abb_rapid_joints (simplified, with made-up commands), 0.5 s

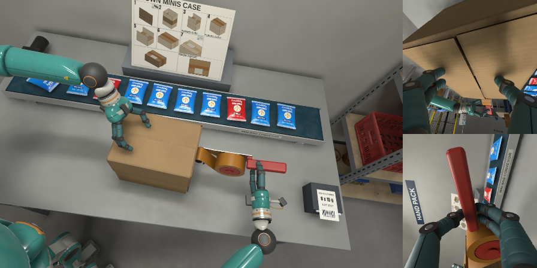R joints 68 49 -11 50 121 -46 100, 782 -315 997, 77 64 -7, 2 -14 -99, 16, tips 0 -16 145, 12 16 146, -12 19 146. L joints 124 62 -93 88 -49 57 57, 565 48 1014, 6 -55 -83, 97 22 -8, 90, tips 0 54 145, 12 -53 147, -12 -53 147. Torso joints 416. Base. Camera 392 -297 1745, 40 24 -88, 68 -72 11
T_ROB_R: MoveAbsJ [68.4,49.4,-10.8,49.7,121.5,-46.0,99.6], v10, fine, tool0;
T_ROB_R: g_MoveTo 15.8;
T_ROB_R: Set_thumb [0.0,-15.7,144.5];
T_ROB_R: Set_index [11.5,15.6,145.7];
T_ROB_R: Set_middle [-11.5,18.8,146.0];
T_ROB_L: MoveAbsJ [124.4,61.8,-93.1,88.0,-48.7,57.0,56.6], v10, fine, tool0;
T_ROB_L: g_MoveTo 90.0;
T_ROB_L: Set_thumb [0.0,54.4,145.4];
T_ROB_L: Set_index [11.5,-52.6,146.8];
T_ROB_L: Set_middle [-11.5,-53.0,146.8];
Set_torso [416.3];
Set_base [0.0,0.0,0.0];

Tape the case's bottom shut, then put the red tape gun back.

T_ROB_R: MoveAbsJ [71.2,51.9,-12.0,51.1,119.9,-46.6,104.0], v80, fine, tool0;
T_ROB_R: g_MoveTo 0.8;
T_ROB_R: Set_thumb [0.0,12.0,130.2];
T_ROB_R: Set_index [11.5,-7.2,135.3];
T_ROB_R: Set_middle [-11.5,-8.3,133.9];
T_ROB_L: MoveAbsJ [123.6,61.2,-93.4,87.5,-48.5,57.0,56.3], v20, fine, tool0;
T_ROB_L: g_MoveTo 93.8;
T_ROB_L: Set_thumb [0.0,56.4,145.4];
T_ROB_L: Set_index [11.5,-54.5,146.8];
T_ROB_L: Set_middle [-11.5,-52.6,146.0];
Set_base [0.0,0.1,0.0];
